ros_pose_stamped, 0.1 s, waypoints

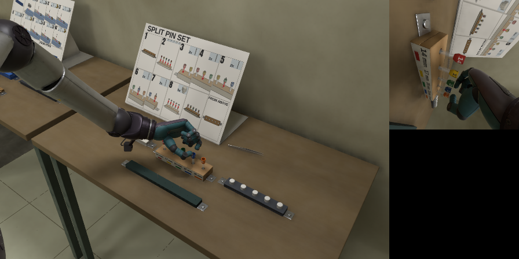R 653 134 69, 24 -89 -39, 97 26 0, 7, tips 18 31 106, 18 64 108, 6 43 74, -10 40 65, -21 39 59. Base. Camera 181 -442 725, 50 62 -61, 78 -63 0
pose: {position: {x: 0.6528, y: 0.1338, z: 0.0691}, orientation: {x: 0.508, y: 0.660, z: -0.337, w: 0.439}}
gripper: {position: 0.0074}
thumb: {thumb_x: 0.0176, thumb_y: 0.0310, thumb_z: 0.1062}
index: {index_x: 0.0178, index_y: 0.0637, index_z: 0.1076}
middle: {middle_x: 0.0063, middle_y: 0.0432, middle_z: 0.0736}
ring: {ring_x: -0.0099, ring_y: 0.0399, ring_z: 0.0647}
little: {little_x: -0.0213, little_y: 0.0390, little_z: 0.0587}
base: {forward: 0.0000, left: 0.0000, turn_left: 0.000}

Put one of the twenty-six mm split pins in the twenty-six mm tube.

pose: {position: {x: 0.6392, y: 0.1273, z: 0.0769}, orientation: {x: 0.508, y: 0.660, z: -0.337, w: 0.439}}
gripper: {position: 0.0079}
thumb: {thumb_x: 0.0177, thumb_y: 0.0310, thumb_z: 0.1062}
index: {index_x: 0.0173, index_y: 0.0646, index_z: 0.1076}
middle: {middle_x: 0.0066, middle_y: 0.0433, middle_z: 0.0738}
ring: {ring_x: -0.0099, ring_y: 0.0398, ring_z: 0.0659}
little: {little_x: -0.0207, little_y: 0.0388, little_z: 0.0591}
base: {forward: 0.0002, left: 0.0001, turn_left: 0.000}
